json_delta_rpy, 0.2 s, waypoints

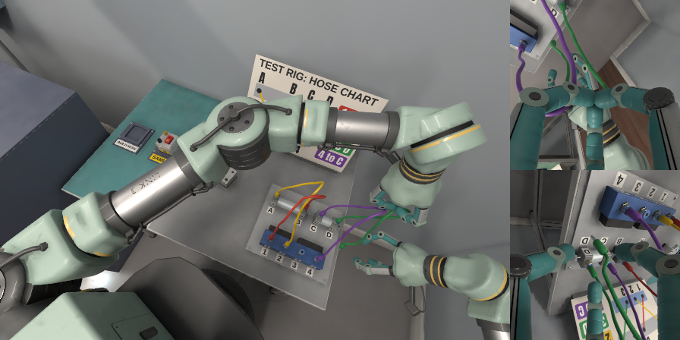R 520 -218 143, -5 51 -86, -8 86 51, 50, tips 0 -33 147, 29 17 146, -29 17 146. L 575 -166 308, 11 -32 -94, 99 -1 12, 1, tips 0 8 134, 8 -3 135, -8 -5 134. Base. Camera 223 -6 765, 41 25 -88, 65 -76 9

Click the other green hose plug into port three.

{"right": {"position": {"x": 3.3, "y": 24.2, "z": -17.6}, "rotation": {"roll": 0.1, "pitch": 0.1, "yaw": 7.0}, "grip": 0.33, "thumb": {"thumb_x": 0.0, "thumb_y": 4.0, "thumb_z": 0.0}, "index": {"index_x": -4.0, "index_y": -2.0, "index_z": 0.0}, "middle": {"middle_x": 4.0, "middle_y": -2.0, "middle_z": 0.0}}, "left": {"position": {"x": 0.3, "y": 0.3, "z": -0.1}, "rotation": {"roll": 0.0, "pitch": 0.1, "yaw": 0.0}, "grip": 0.00, "thumb": {"thumb_x": 0.0, "thumb_y": -9.1, "thumb_z": -7.1}, "index": {"index_x": -15.0, "index_y": 7.5, "index_z": -12.5}, "middle": {"middle_x": 14.2, "middle_y": 7.7, "middle_z": -11.0}}, "base": {"forward": -0.1, "left": 0.0, "turn_left": 0.0}}
